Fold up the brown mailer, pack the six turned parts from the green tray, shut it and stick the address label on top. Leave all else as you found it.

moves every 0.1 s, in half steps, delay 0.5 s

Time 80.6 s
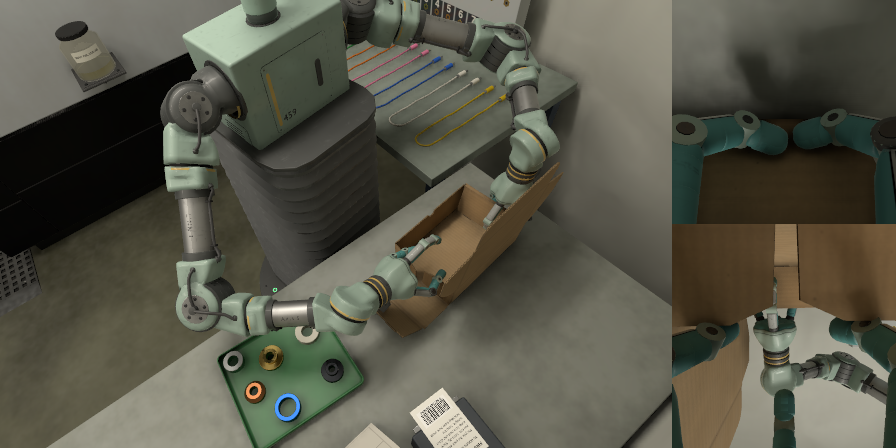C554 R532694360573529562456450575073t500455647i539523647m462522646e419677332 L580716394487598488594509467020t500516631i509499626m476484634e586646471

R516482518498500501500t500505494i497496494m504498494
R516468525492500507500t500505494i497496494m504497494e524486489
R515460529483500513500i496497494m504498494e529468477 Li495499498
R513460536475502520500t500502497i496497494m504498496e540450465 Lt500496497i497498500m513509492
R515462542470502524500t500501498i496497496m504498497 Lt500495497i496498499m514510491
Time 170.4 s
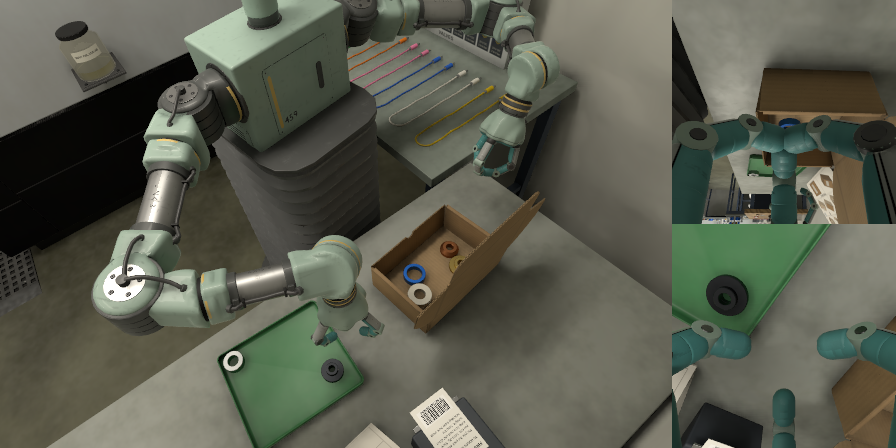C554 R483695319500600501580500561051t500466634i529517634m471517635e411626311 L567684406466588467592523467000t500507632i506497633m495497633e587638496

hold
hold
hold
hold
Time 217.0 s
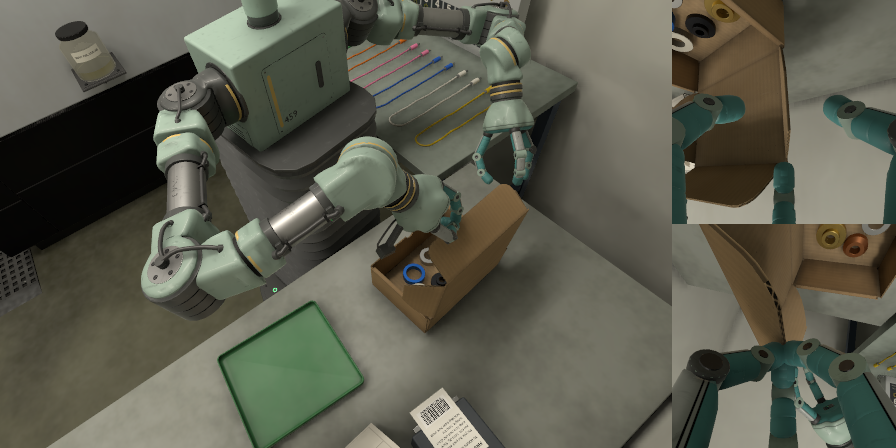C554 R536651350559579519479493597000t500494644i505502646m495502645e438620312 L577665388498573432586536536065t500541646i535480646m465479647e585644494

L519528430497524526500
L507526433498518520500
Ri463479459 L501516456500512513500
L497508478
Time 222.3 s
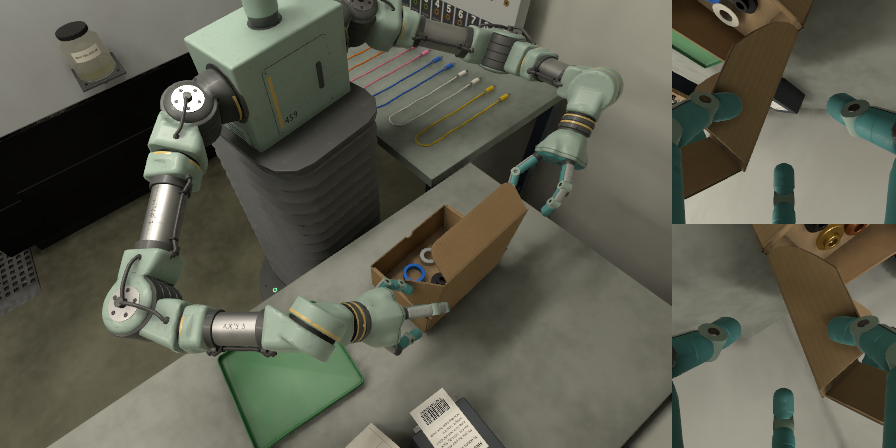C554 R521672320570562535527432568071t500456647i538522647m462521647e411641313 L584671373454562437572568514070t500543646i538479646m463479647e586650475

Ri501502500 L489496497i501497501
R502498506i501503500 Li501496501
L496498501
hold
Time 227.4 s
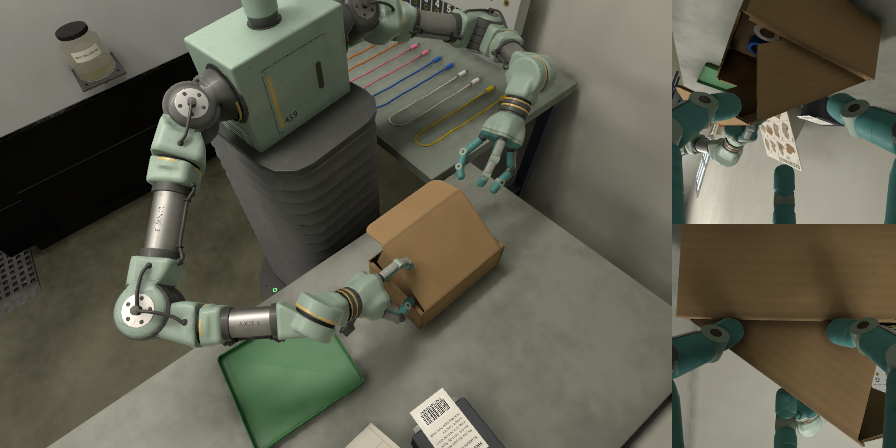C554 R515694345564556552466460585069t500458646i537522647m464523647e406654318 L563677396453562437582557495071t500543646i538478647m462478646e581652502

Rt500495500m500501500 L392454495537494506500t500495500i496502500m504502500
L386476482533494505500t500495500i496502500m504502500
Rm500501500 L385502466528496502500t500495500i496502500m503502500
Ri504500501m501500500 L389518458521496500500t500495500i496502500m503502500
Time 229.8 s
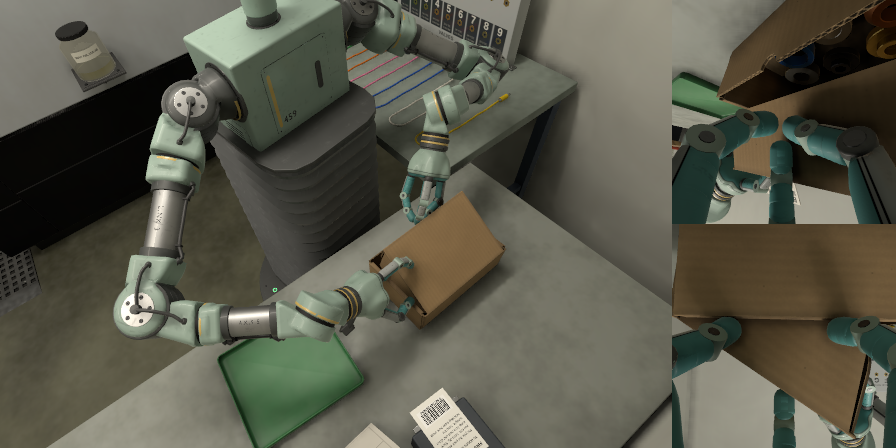C554 R514693345564556553466460585071t500457647i538522646m462522647e407653318 L529687381476572435587546518008t500507646i510494647m487490647e579664476

R487498504481508527500t500497500 L495510506502502501500m504505500
R485500507478506530500t500504499i494497499m506497499 L494518508m502503499
R485504507478504530500t500509499i489496498m510495498 L494522508t500490494i484510490m513509491
R486510508479502527500i489496498 L496524507t500482488i474516481m523514482
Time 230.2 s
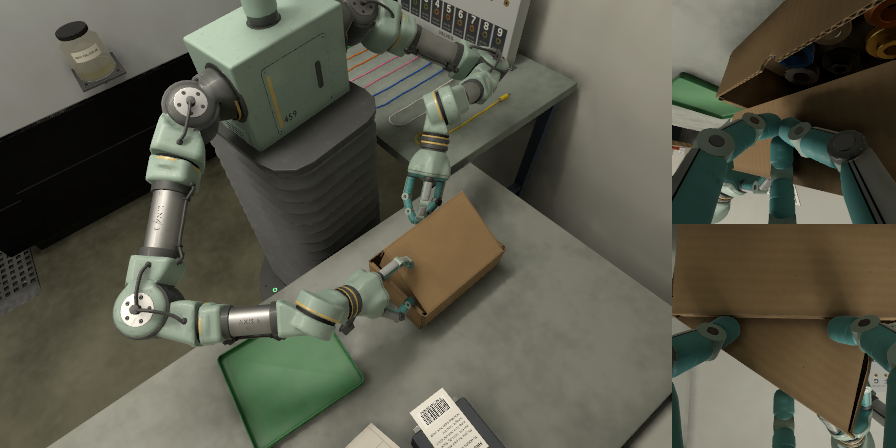C554 R514693346563557552466460585072t500455647i539522647m462522647e407653318 L529687381476572435587546518001t500504647i508494648m491492647e579664476

R485514507484502522500t500500501i501502500m502500500 L497520505t500472478i463522464m534521467
R487514506486500517500t500497501i504503501 L499514502t500469474i460524456m537523460
R490508503493500511500m502502500
L500500500
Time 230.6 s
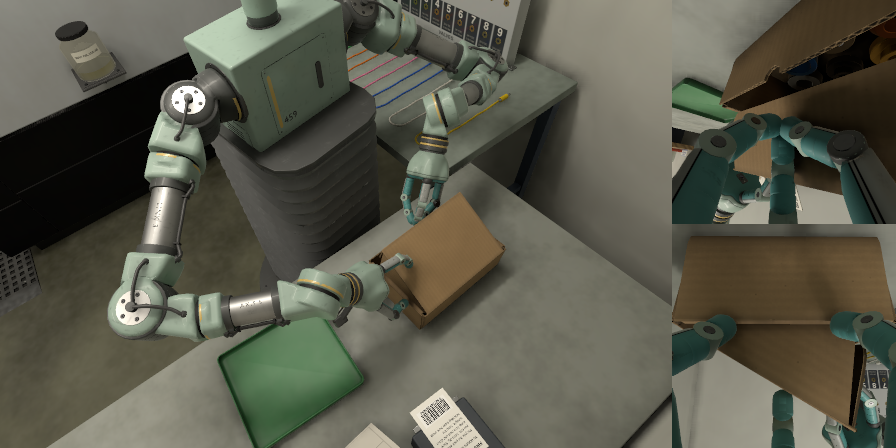C554 R512694346554574541477466591071t500457646i537520646m460521647e410645315 L527690383475573436587546518000t500504647i507495648m493495647e578665478

Rm506501500 Li462525457
Rm507501500
Rm508501500
hold
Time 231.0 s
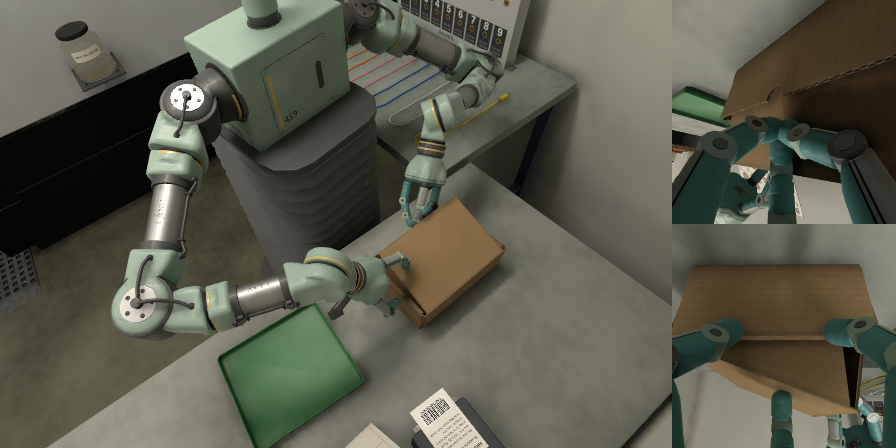C554 R509696347545582534481472594072t500457647i537521646m458521647e414642313 L527694383474573436587546518000t500502645i505494647m495494646e577667479

Rm509501500 L497494505502500501500
R497502505m510501500 L493490511505502503500
R496506507499500502500m510500500 L488482522510504505500
R494514508495498506500m510500500 L489474534515504508500
R493520511494498508500m510499499 L507460544519506509500
R493526511493498511500 L530448550524506510500
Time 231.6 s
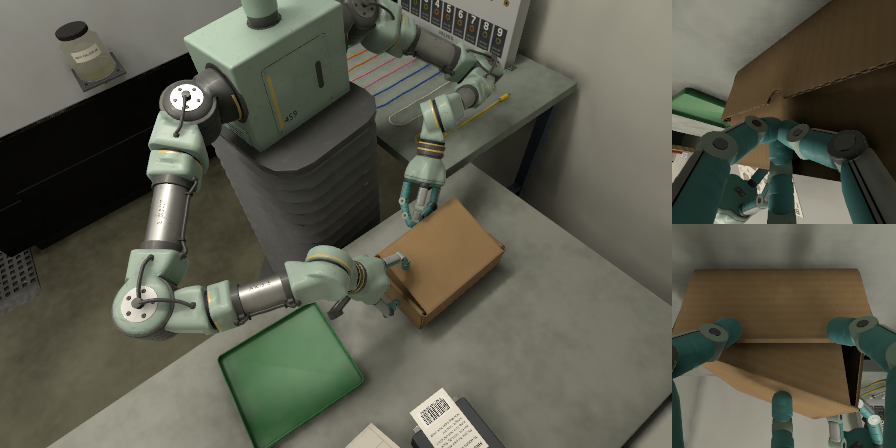C554 R509696346545583534481472594072t500457647i537521647m459522647e414642313 L527694384474573436587546518000t500502645i505494647m495494646e577667479

R493530511493498511500 L553440551528508508500
R494528508491498511500 L567436551528508508500
R495522506492500509500m505499499 L560444540523506508500
R497514503493500506500m504499499 L545458530516504506500
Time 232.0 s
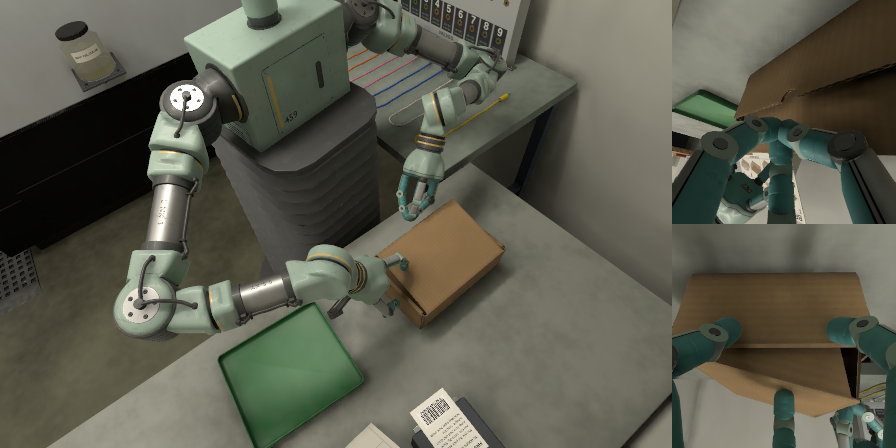C554 R509698347544584533481473594071t500457647i537521647m462523647e414642313 L525691388471576442586548519000t500502645i505494647m495494646e579665479

R496508501m503499500 L522478516
R496506501m502499500 L509490508504502501500
R496500501m502498500
R499492502 L500498500
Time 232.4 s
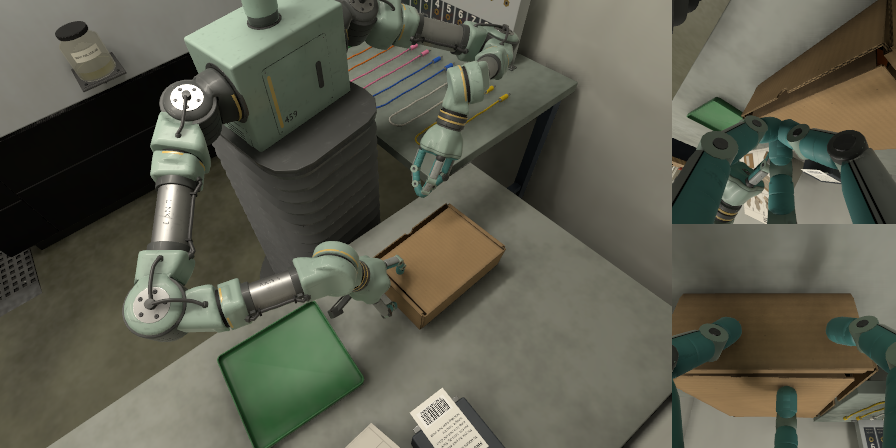C554 R508703348538588529482476595068t500457647i537521647m466523647e417643313 L535681397464583456584549524000t500502645i505494647m495494646e584652483

R496478501
R494462500m502498501
R479446494m498500501
R466438489m496501501
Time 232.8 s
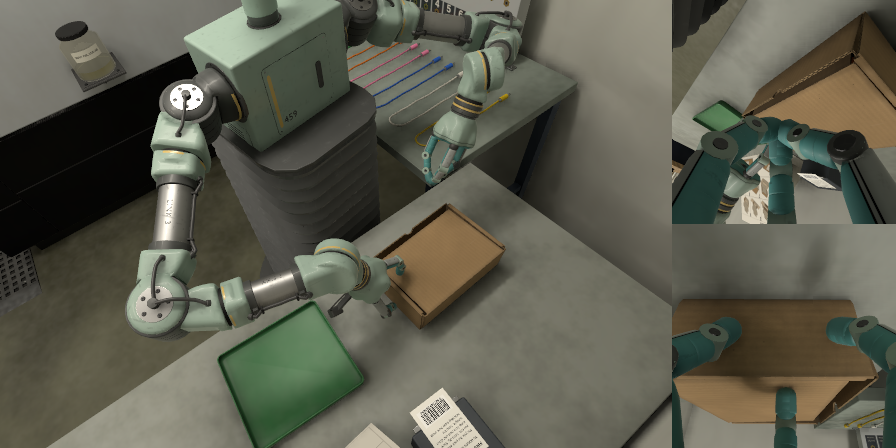C554 R508703348537589527483478596069t500457647i537521647m464522646e418643313 L539677400462584462583549525000t500502645i505494647m495494646e586646486

R461442489m497501500
R466452491
R479472494 L498498501
R489486499
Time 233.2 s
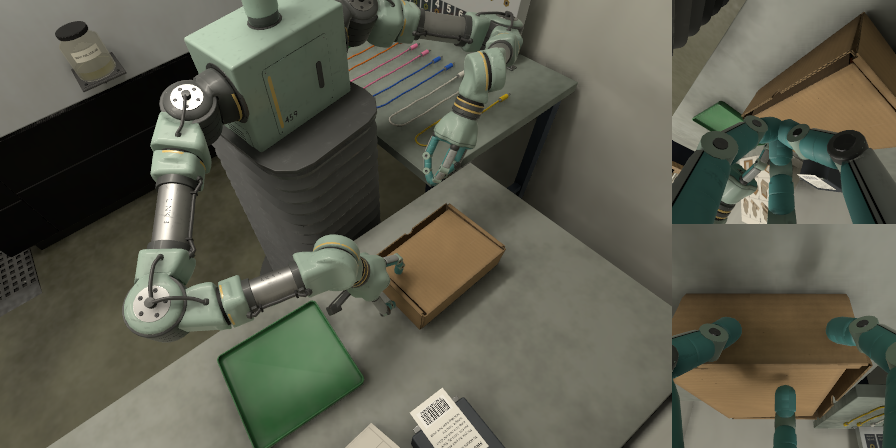C554 R507700348536589527483478596068t500457647i537521647m466521646e418642313 L539677400462584462583549525000t500502645i505494647m495494646e586646486

hold
hold
hold
R499498496504504499500t500508500i493496500m507496500
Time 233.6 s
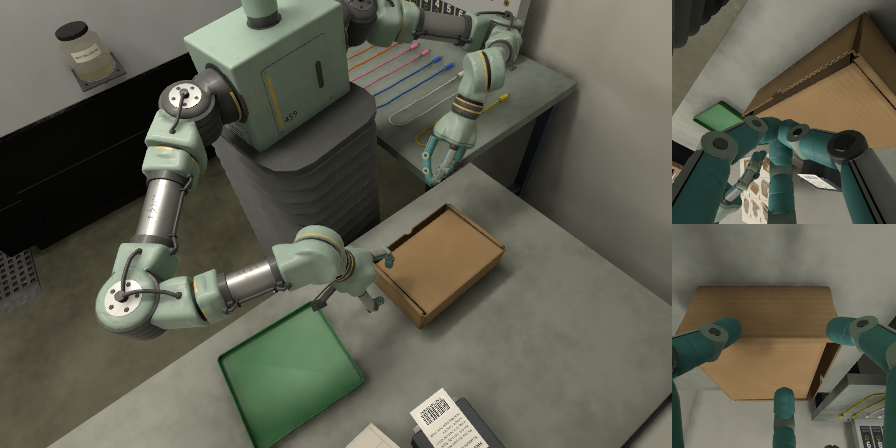C554 R501690346536589527483478596070t500457647i537521647m463522647e412636312 L539677400462584462583549525000t500502645i505494647m495494646e586646486

R499498490507510496500t500512500i490494500m510494500
R500500479512518492500t500513500i489494500m511494500
R500500471517524488500t500512500i489494500m511494500
R499500463521528485500t500505498i494497498m506496498
R499500461522532483500t500516494i481489492m519488492
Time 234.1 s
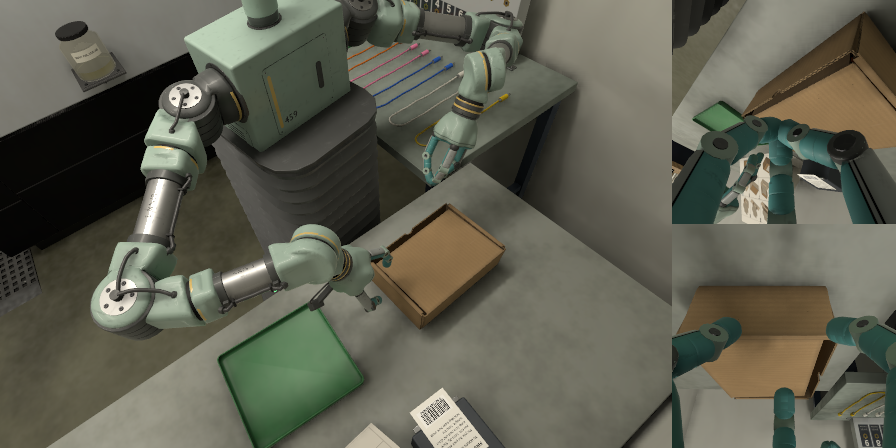C554 R500689346536589527483477596068t500458647i536521647m464521647e410635312 L539677400462584462583549525000t500502645i505494647m495494646e586646486

R499500461522532483500t500503499i497498499m503498499
R499500461524534482500t500513495i484491493m516491493
R501500460524532482500t500494503i506504504m494504504
R501500460525534484500t500495503
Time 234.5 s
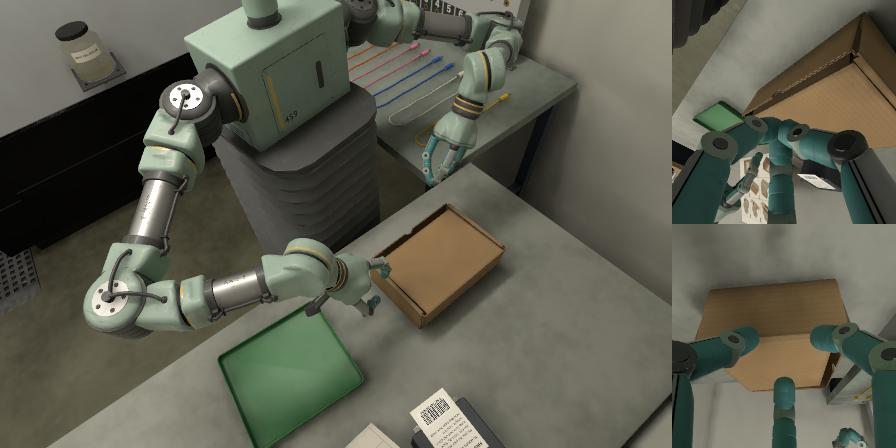C554 R501690341546584530494468595039t500473647i524514646m476514647e404638314 L539677400462584462583549525000t500502645i505494647m495494646e586646486

R501500460523532485500e472514512
R501500460523534485500e472512512
R501502462522534483500e474512512
R499502463524534482500 Le501494498
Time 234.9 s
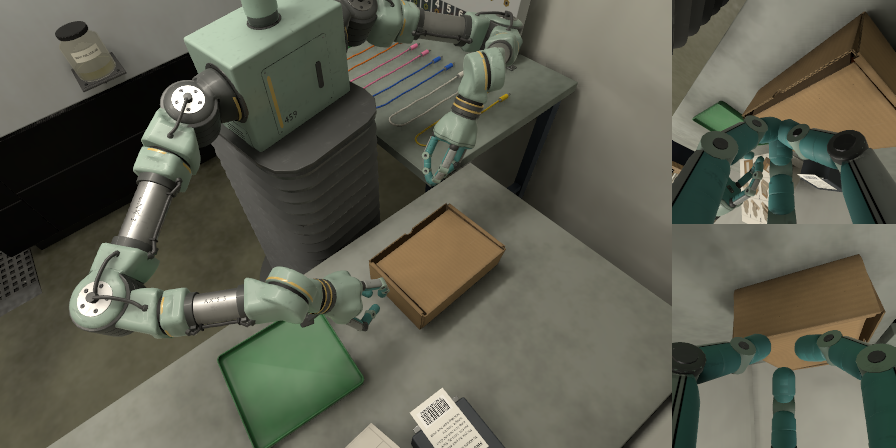C554 R501690334559575531508456590015t500483643i513507642m487507642e397640316 L539677400462584462583549525000t500502645i505494647m495494646e586646486

R499502463524532482500
R501502462522532483500
R501506462522532483500
R501508462523534485500
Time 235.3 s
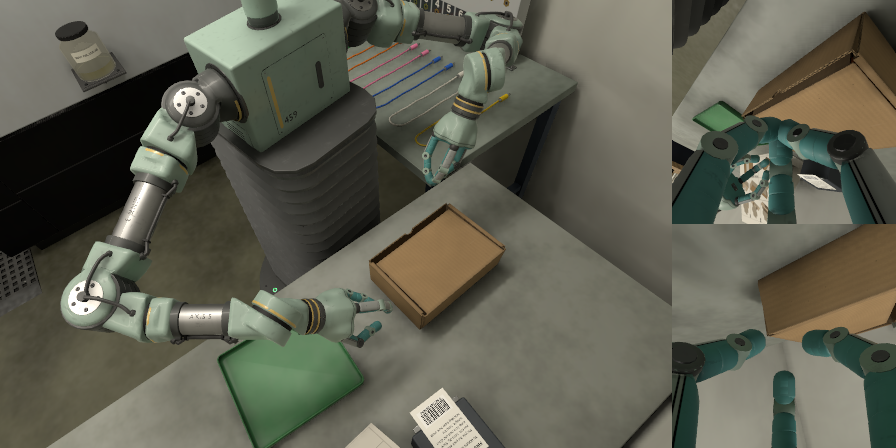C554 R502690326571564528521442579032t500476647i521512646m479512646e391643318 L539677400462584462583549525000t500502645i505494647m495494646e586646486

R501508462523534485500
R502508464522534483500
R502508464522532483500
R502508464524532482500
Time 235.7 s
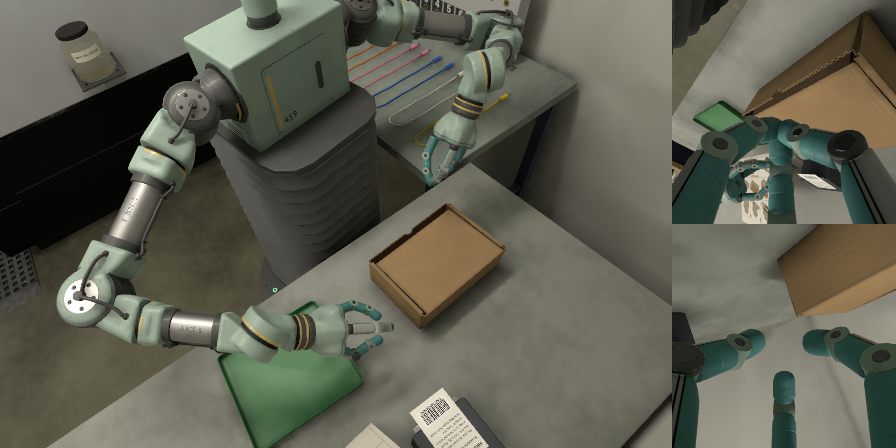C554 R502690319583552521529429564032t500476647i521512646m479512647e386646321 L539677400462584462583549525000t500502645i505494647m495494646e586646486

R501506462525534484500
R502508464522534483500
R502506464522534483500
R502508464522532483500
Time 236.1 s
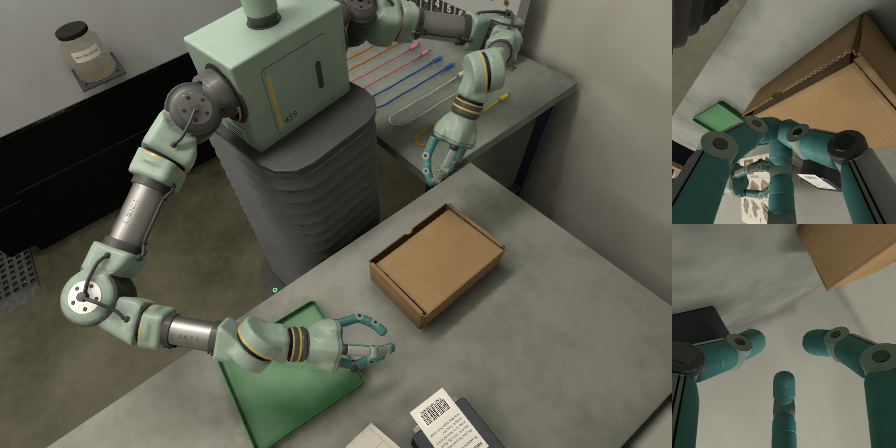C554 R503692310591540508533416544032t500476647i521512646m479512647e383651324 L539677400462584462583549525000t500502645i505494647m495494646e586646486

R502508464525532484500
R504508463523532485500
R504506463523532485500
R503506468521530485500
